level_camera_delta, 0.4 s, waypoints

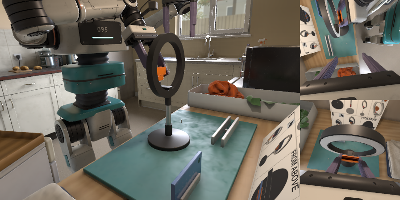R 28 94 610, 40 87 -30, -59 0 -81, 59. L 117 -33 779, 0 100 0, -81 0 59, 100. Base. Camera 1161, -1 29 96, 100 4 0

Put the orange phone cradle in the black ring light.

R500506499500500500490 L500500500500500500500
